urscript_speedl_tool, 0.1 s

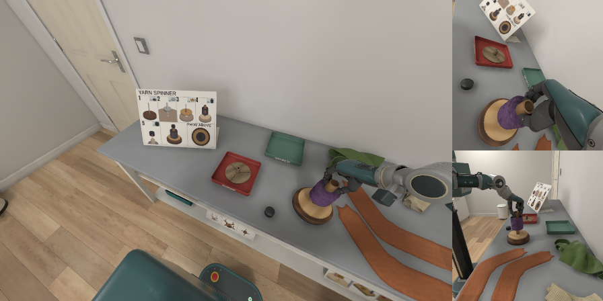R 355 451 247, -2 100 4, -38 -4 92, 21, tips 15 29 124, 23 66 125, 6 64 125, -11 42 56, -22 41 51. Base. Camera 631, 0 75 67, 100 0 0

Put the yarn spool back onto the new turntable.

speedl(in_tool([-0.001, -0.007, 0.018, 0.00, 0.00, 0.00]), a=5)
rq_move(239)
set_thumb([0.000, 0.000, 0.000])
set_index([0.000, 0.000, 0.000])
set_middle([0.000, 0.000, 0.000])
set_ring([0.000, 0.000, 0.000])
set_little([0.000, 0.000, 0.000])
set_base([0.000, 0.000, 0.00])
